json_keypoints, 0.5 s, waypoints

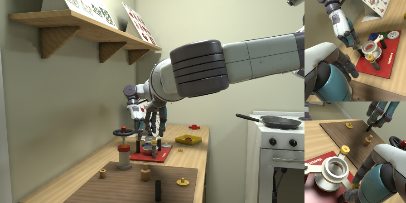R 849 -126 111, 0 0 -100, -54 84 0, 6, tips 32 42 152, 24 80 155, 9 56 79. L 676 48 189, 0 0 -100, -80 60 0, 49, tips 21 -23 153, 30 -93 155, 6 -93 154. Base. Camera 282 1089 457, 37 -92 -12, -93 -37 -1
{"right": {"points": [848.4, -126.3, 231.0, 855.6, -137.2, 111.0, 841.8, -115.4, 111.0], "thumb": [32.4, 41.6, 152.2], "index": [24.2, 79.9, 154.8], "middle": [8.9, 55.6, 78.9]}, "left": {"points": [676.5, 48.7, 309.4, 648.5, 69.1, 189.4, 703.8, 27.4, 189.4], "thumb": [21.4, -23.1, 153.2], "index": [30.1, -92.6, 154.5], "middle": [6.0, -92.8, 154.2]}, "base": [0.0, 0.0, 0.000]}

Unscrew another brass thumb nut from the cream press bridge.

{"right": {"points": [849.9, -124.0, 231.2, 861.1, -141.8, 111.3, 839.6, -107.2, 111.1], "thumb": [21.7, 29.7, 153.2], "index": [21.6, 87.3, 154.6], "middle": [8.9, 53.8, 89.9]}, "left": {"points": [676.9, 48.7, 309.0, 648.9, 69.1, 189.0, 704.3, 27.3, 189.0], "thumb": [21.5, -23.5, 153.2], "index": [30.0, -91.9, 154.5], "middle": [6.0, -92.0, 154.1]}, "base": [-0.2, 0.0, 0.000]}
